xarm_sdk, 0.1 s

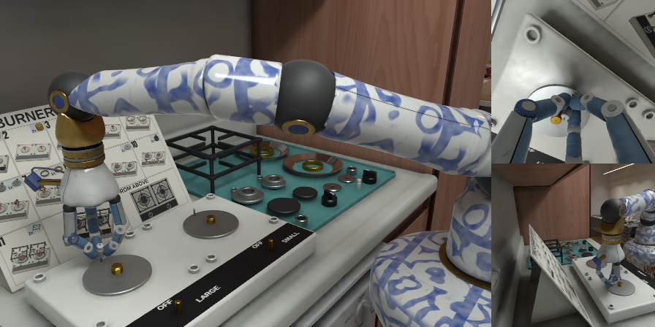R 560 387 80, 0 0 -100, 8 -100 0, 3, tips 0 -11 146, 4 0 143, -11 8 147. Base. Camera -45 715 472, 61 -71 -36, -76 -65 -2
arm.set_servo_cartesian([560.3, 387.2, 79.5, -179.9, 0.1, 4.7])
arm.set_gripper_position(18)
arm.move_thumb(0.0, -10.8, 146.3)
arm.move_index(4.3, 0.5, 143.1)
arm.move_middle(-10.7, 7.9, 146.6)
base.move(0.0, 0.0, 0.0)

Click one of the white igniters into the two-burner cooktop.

arm.set_servo_cartesian([559.7, 388.2, 81.2, -179.9, 0.2, 4.6])
arm.set_gripper_position(0)
arm.move_thumb(0.0, -6.0, 144.0)
arm.move_index(2.8, 1.5, 143.1)
arm.move_middle(-5.2, 2.9, 143.5)
base.move(0.0, 0.2, 0.0)
